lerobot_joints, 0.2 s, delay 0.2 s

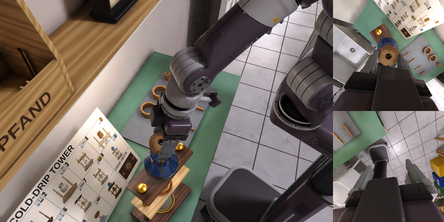R joints 11 7 27 121 0 25 -11, 336 -241 334, 0 0 -100, 0 -100 0, 94. L joints 60 4 20 109 3 33 -9, 255 516 427, 14 19 -97, 80 -60 0, 56. Torso joints 965. Base. Camera 35 754 959, 41 -46 -79, -74 -67 1
{"right_j1.pos": 10.8, "right_j2.pos": 6.7, "right_j3.pos": 27.0, "right_j4.pos": 121.5, "right_j5.pos": 0.0, "right_j6.pos": 24.9, "right_j7.pos": -10.9, "right_grip.pos": 100, "left_j1.pos": 60.1, "left_j2.pos": 4.3, "left_j3.pos": 20.1, "left_j4.pos": 109.4, "left_j5.pos": 2.7, "left_j6.pos": 32.8, "left_j7.pos": -9.0, "left_grip.pos": 59, "t1.pos": 964.7, "forward.pos": 0.0, "left.pos": 0.0, "turn_left.pos": 0.0}

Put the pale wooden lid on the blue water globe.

{"right_j1.pos": 10.8, "right_j2.pos": 6.7, "right_j3.pos": 27.0, "right_j4.pos": 121.5, "right_j5.pos": 0.0, "right_j6.pos": 24.9, "right_j7.pos": -10.9, "right_grip.pos": 100, "left_j1.pos": 60.1, "left_j2.pos": 4.9, "left_j3.pos": 21.1, "left_j4.pos": 109.7, "left_j5.pos": 2.8, "left_j6.pos": 30.8, "left_j7.pos": -9.2, "left_grip.pos": 53, "t1.pos": 964.7, "forward.pos": 0.0, "left.pos": 0.0, "turn_left.pos": 0.0}
